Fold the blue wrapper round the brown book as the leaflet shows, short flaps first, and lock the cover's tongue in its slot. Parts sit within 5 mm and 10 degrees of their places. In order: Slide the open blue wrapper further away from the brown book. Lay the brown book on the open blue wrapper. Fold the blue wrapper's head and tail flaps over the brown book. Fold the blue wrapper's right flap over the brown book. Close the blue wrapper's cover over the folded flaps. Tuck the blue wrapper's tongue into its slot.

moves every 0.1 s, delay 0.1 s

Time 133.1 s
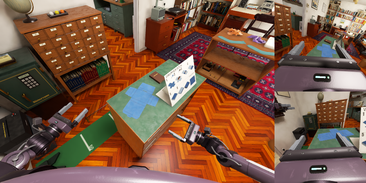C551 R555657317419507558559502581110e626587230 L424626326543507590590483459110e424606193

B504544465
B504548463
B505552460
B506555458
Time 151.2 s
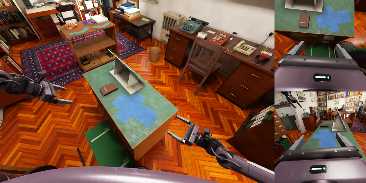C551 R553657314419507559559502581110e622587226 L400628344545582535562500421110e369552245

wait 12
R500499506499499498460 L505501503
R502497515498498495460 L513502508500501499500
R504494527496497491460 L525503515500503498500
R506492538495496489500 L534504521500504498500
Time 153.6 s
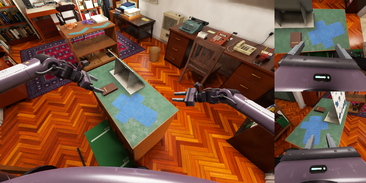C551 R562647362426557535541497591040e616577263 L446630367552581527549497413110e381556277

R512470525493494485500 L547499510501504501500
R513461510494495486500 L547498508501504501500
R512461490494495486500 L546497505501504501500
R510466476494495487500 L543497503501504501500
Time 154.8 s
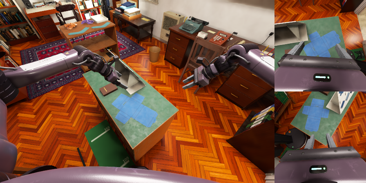C551 R570624361445582517529500596040e614557272 L478629373553582523540500408110e396557294

L499500497
hold
hold
hold
R498502497e493503509 L498501498e510500508
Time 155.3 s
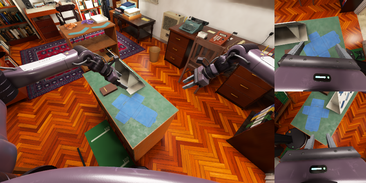C551 R570624361445582517529500596040e614557272 L478629372553582523540500408110e396557294

R498504497e493505509 L498504498e510503508
R498508497e493508509 L499508499e511508508
R498512498e493512509 L499513499e511512508
R498517498e493517509 L499517498e511517508
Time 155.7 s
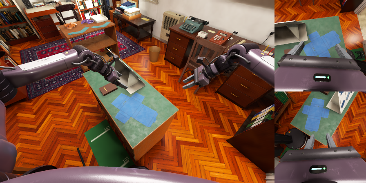C551 R570623361445582517529500596040e615558273 L478628373553582523540500408110e396557294

R498519498e493520509 L498520498e510520508
R498522498e493522509 L498523499e511522508
R498526497e492524509 L498526499e511525509
R498525497e492521509 L499524498e511523509
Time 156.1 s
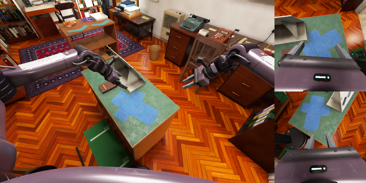C551 R570624361445582517529500596040e614558273 L478629373553582523540500408110e397557294

R498519497e493516509 L499519498e511517508
R498516498e493515509 L499516498e510515508
R498517497e493518509 L499517498e510518508
R498517497e493517508 L498517498e510518508
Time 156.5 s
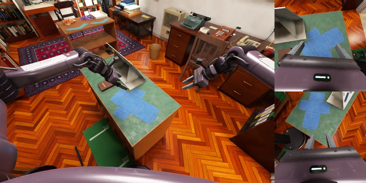C551 R571625361445582517529500596040e614558273 L478630372553582523540500408110e397557294

R498517498e493516509 L498517499e510517508
R498519498e493519509 L499519499e510519508
R498520497e493520508 L499521498e510520508
R498519497e493519508 L499520498e510519508
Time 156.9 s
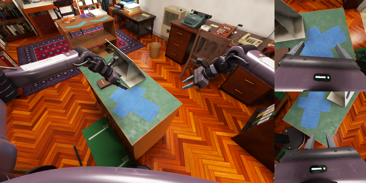C551 R571625361445582517529500596040e614559273 L478630373553582523540500408110e397558295

R498517497e493517508 L499517499e509517508
R498517497e493518508 L498517499e509519508
R498518498e493518508 L498518498e509519507
R498519498e493518509 L498520498e509518508
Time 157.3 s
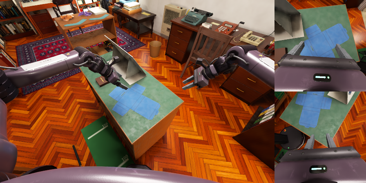C551 R571625361445582517529500596040e614559273 L478630373553582523540500408110e397558295

R498518498e493519508 L499519499e510519507
R498517497e494518508 L499517498e510518507
R498516497e494516508 L499515498e509516507
R498518498e494517508 L499518499e509518507
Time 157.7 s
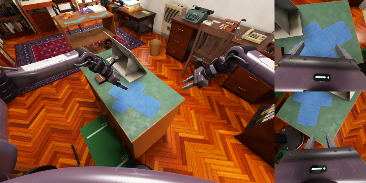C551 R571625361445582517529500596040e614559273 L478630373553582523540500408110e397558295

R498520498e493520508 L499521499e509521508
R498520498e493521508 L499521499e509521507
R499520498e493520508 L499520498e509520507
R499518498e494518508 L499518498e509518507
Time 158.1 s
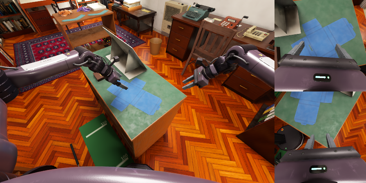C551 R571625361445582517529500596040e614557273 L479630373553582523540500408110e397557295

R498519497e494519508 L498519498e508520507
R498519497e494520507 L498519499e509519507
R498517498e494518508 L499518499e509517507
R499519498e494519508 L500519499e509520507
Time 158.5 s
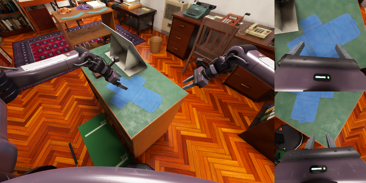C551 R571625361445582517529500596040e615559273 L478630373553582523540500408110e397558295

R498520498e494520508 L499520498e509521506
R498519498e494519508 L499519499e509518506
R498515498e494517507 L499516499e508517506
R499512498e495516507 L499512498e508516506
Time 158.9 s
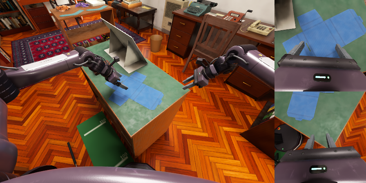C551 R571625361445582517529500596040e614558274 L479630373553582523540500408110e397557295

R499508498e494511507 L498508498e507511507
hold
hold
hold
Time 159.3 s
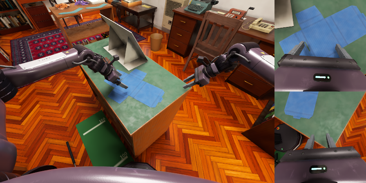C551 R571623361445582517529500596040e615556273 L479628373553582523540500408110e397556295

hold
hold
L501507498
L502512497
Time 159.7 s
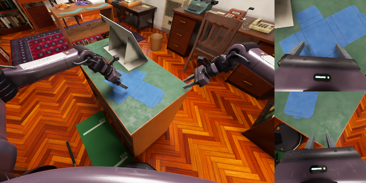C551 R571623361445582517529500596040e615557274 L479628373553582523540500408110e397556295

L502515497501500500500
L501516497
L500514498
L500511498500499500500
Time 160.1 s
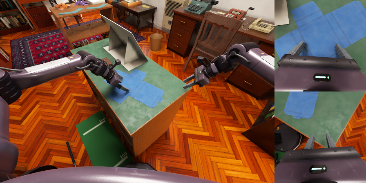C551 R571623361445582517529500596040e615557274 L480635372552582523540500408110e398558296

L502508496500496500500
L505508494500492500500
L509508491500489500500
L511508488500487501500
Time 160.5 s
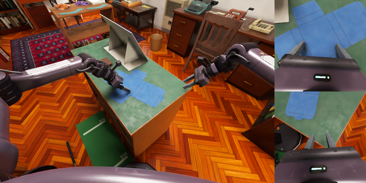C551 R571623361445582517529500596040e615557274 L482635372551581528547500412110e398560295

L512508487500486501500
L512508487499486501500
L511508488499486501500
L511508487500486501500
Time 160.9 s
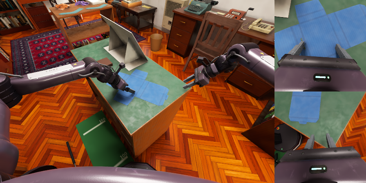C551 R571623362445582517529500596040e615557274 L487635368544581537564500423110e397562295

L511508486500486500500
L511508486499486500500
L511508486499486501500
L511508486499486501500
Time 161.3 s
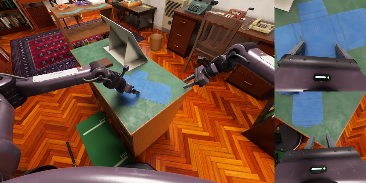C551 R571623361445582517529500596040e615557274 L492635363534581547581500441110e400564296

L511508486499486500500
L511508487499486500500
L510508486498486501500
L510508486498486501500
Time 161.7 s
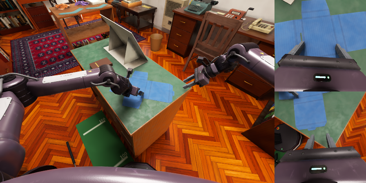C551 R571623361445582517529500596040e615557274 L497635359524581554592500460110e406566300

L511508486498486501500
L510508486498487500500
L508509488498489500500
R498501498 L507508490498491500500
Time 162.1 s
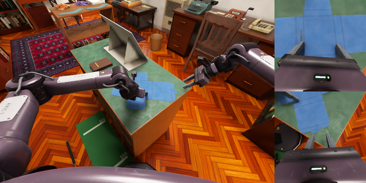C551 R571623361445582517529500596040e614557274 L501635355514581558597500476110e414568303

L503508492498494500500
L501508495
hold
L499508496498500500500
